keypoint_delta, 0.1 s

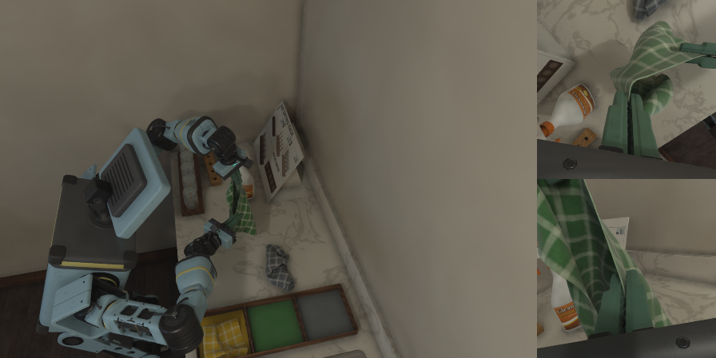R -102 1129 921, 60 2 80, 80 0 -60, 2. L -100 1019 996, 20 97 11, -69 22 -69, 2. Base. Camera 1396, 1 71 70, 100 -1 0

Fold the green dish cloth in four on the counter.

R510511481468504517479504517 L500499501503499503497501497 B500500500
